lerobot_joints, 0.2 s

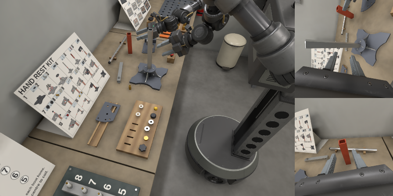R joints 75 32 -96 90 -2 -36 -91, 750 -112 127, 86 37 -34, 39 -92 0, 50. L joints 127 -4 -129 132 -72 -39 137, 543 102 217, 82 -1 -57, -57 0 -82, 40. Torso joints 706. Base. Camera 364 856 771, 20 -61 -77, -95 -33 1
{"right_j1.pos": 75.4, "right_j2.pos": 31.7, "right_j3.pos": -96.4, "right_j4.pos": 89.6, "right_j5.pos": -1.9, "right_j6.pos": -35.9, "right_j7.pos": -90.8, "right_grip.pos": 45, "left_j1.pos": 127.2, "left_j2.pos": -4.4, "left_j3.pos": -129.5, "left_j4.pos": 132.0, "left_j5.pos": -72.5, "left_j6.pos": -38.6, "left_j7.pos": 136.6, "left_grip.pos": 36, "t1.pos": 706.3, "forward.pos": 0.0, "left.pos": 0.0, "turn_left.pos": 0.0}

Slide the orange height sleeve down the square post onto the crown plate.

{"right_j1.pos": 75.3, "right_j2.pos": 31.3, "right_j3.pos": -96.4, "right_j4.pos": 88.7, "right_j5.pos": -1.8, "right_j6.pos": -35.5, "right_j7.pos": -90.9, "right_grip.pos": 45, "left_j1.pos": 127.2, "left_j2.pos": -4.4, "left_j3.pos": -129.5, "left_j4.pos": 132.0, "left_j5.pos": -72.5, "left_j6.pos": -38.6, "left_j7.pos": 136.6, "left_grip.pos": 36, "t1.pos": 706.3, "forward.pos": 0.0, "left.pos": 0.0, "turn_left.pos": 0.0}
